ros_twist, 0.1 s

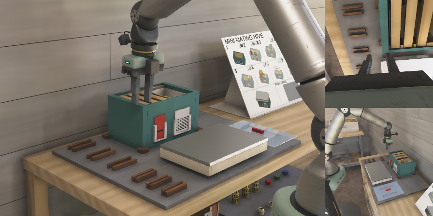R 321 -479 173, 2 -4 -100, -87 -50 0, 36. Base. Camera 638 780 554, -27 -91 -30, -96 28 3

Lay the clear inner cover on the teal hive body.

twist: {linear: {x: 0.007, y: 0.224, z: -0.065}, angular: {x: -0.12, y: -0.02, z: -0.01}}
gripper: {position: 0.036}
cmd_vel: {linear: {x: 0.000, y: 0.000}, angular: {z: 0.00}}
